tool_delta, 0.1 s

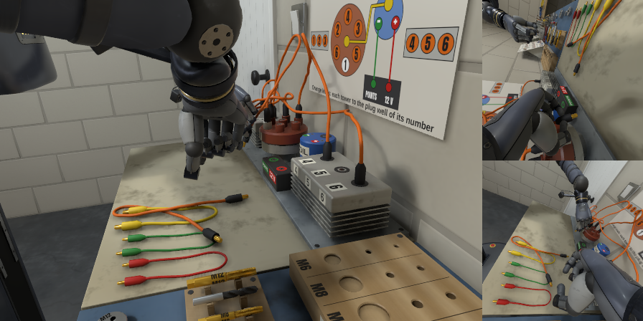R -69 176 408, -17 98 2, 13 0 99, 12, tips 17 28 106, 17 66 108, 7 43 74, -10 40 66, -21 39 60. L 5 233 735, 54 84 7, -14 1 99, 4, tips 17 -33 107, 18 -58 109, 7 -45 62, -10 -43 56, -22 -42 51. Base. Camera 321, -2 37 93, 100 6 0

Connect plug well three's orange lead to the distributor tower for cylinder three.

R500500500500500500501t500500500i500500500m500500500r500501500l500500500 L479490478486492481496t502485491i503515489m500501500r500500500l500500500
